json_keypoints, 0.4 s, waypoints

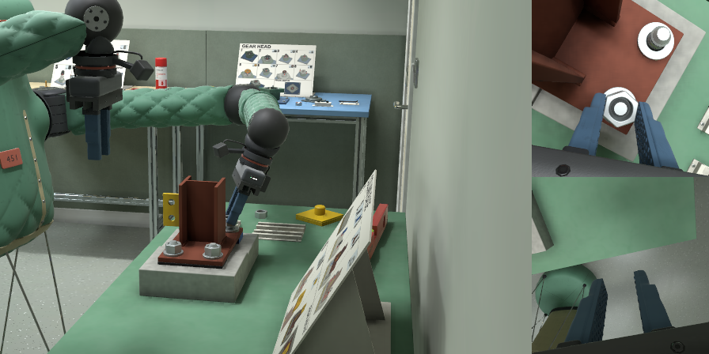R 658 -520 335, 0 0 -100, 14 -99 0, 28. L 728 -78 104, -34 -16 -93, -44 90 1, 30. Camera 1267 -1612 602, -28 93 -24, 96 29 2
{"right": {"points": [658.1, -519.8, 455.1, 654.6, -496.0, 335.1, 661.4, -543.4, 335.0]}, "left": {"points": [768.8, -59.2, 215.1, 717.2, -55.8, 104.0, 738.9, -100.4, 103.6]}}

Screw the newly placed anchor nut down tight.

{"right": {"points": [658.3, -520.1, 454.9, 654.8, -496.3, 334.9, 661.7, -543.8, 334.8]}, "left": {"points": [769.2, -59.2, 215.6, 714.5, -49.3, 104.5, 742.3, -106.5, 104.0]}}
